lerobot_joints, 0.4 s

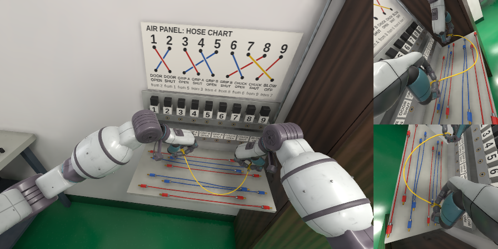R joints 77 33 -60 83 68 -75 -47, 815 -144 123, 26 -31 -91, 16 95 -28, 0, tips 25 46 133, 27 73 136, 9 56 79. L joints 50 33 -32 113 38 -77 4, 715 126 150, 20 7 -98, -79 59 -12, 0, tips 24 -44 133, 27 -71 135, 9 -56 79. Torso joints 537. Base. Camera 276 -102 708, 70 35 -63, 48 -88 4
{"right_j1.pos": 77.1, "right_j2.pos": 33.3, "right_j3.pos": -59.8, "right_j4.pos": 82.8, "right_j5.pos": 68.2, "right_j6.pos": -74.8, "right_j7.pos": -47.4, "right_grip.pos": 0, "right_thumb_x.pos": 25.3, "right_thumb_y.pos": 46.0, "right_thumb_z.pos": 132.8, "right_index_x.pos": 26.8, "right_index_y.pos": 72.5, "right_index_z.pos": 135.8, "right_middle_x.pos": 8.8, "right_middle_y.pos": 56.2, "right_middle_z.pos": 78.7, "left_j1.pos": 49.7, "left_j2.pos": 33.3, "left_j3.pos": -31.9, "left_j4.pos": 112.5, "left_j5.pos": 38.1, "left_j6.pos": -77.2, "left_j7.pos": 3.7, "left_grip.pos": 0, "left_thumb_x.pos": 24.4, "left_thumb_y.pos": -44.4, "left_thumb_z.pos": 133.4, "left_index_x.pos": 27.0, "left_index_y.pos": -71.5, "left_index_z.pos": 135.2, "left_middle_x.pos": 8.7, "left_middle_y.pos": -55.5, "left_middle_z.pos": 78.7, "t1.pos": 537.0, "forward.pos": 0.0, "left.pos": 0.0, "turn_left.pos": 0.0}

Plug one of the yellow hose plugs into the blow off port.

{"right_j1.pos": 73.1, "right_j2.pos": 34.6, "right_j3.pos": -57.4, "right_j4.pos": 87.9, "right_j5.pos": 62.5, "right_j6.pos": -68.2, "right_j7.pos": -28.0, "right_grip.pos": 0, "right_thumb_x.pos": 26.5, "right_thumb_y.pos": 54.7, "right_thumb_z.pos": 128.2, "right_index_x.pos": 27.9, "right_index_y.pos": 64.8, "right_index_z.pos": 132.0, "right_middle_x.pos": 8.8, "right_middle_y.pos": 55.5, "right_middle_z.pos": 79.3, "left_j1.pos": 43.6, "left_j2.pos": 36.2, "left_j3.pos": -28.4, "left_j4.pos": 118.3, "left_j5.pos": 27.7, "left_j6.pos": -82.5, "left_j7.pos": 17.3, "left_grip.pos": 0, "left_thumb_x.pos": 24.7, "left_thumb_y.pos": -50.8, "left_thumb_z.pos": 130.5, "left_index_x.pos": 29.0, "left_index_y.pos": -63.5, "left_index_z.pos": 130.1, "left_middle_x.pos": 8.7, "left_middle_y.pos": -55.6, "left_middle_z.pos": 78.6, "t1.pos": 537.4, "forward.pos": 0.0, "left.pos": -0.1, "turn_left.pos": 0.0}
